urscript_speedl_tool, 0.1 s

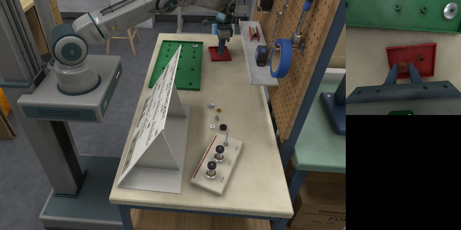R 231 688 1256, 0 100 0, -4 0 100, 29. Base. Camera 1546, -1 66 75, 100 1 0

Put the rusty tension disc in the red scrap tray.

speedl(in_tool([0.000, 0.002, 0.052, 0.00, 0.00, 0.00]), a=5)
rq_move(235)
set_base([0.000, 0.000, 0.00])
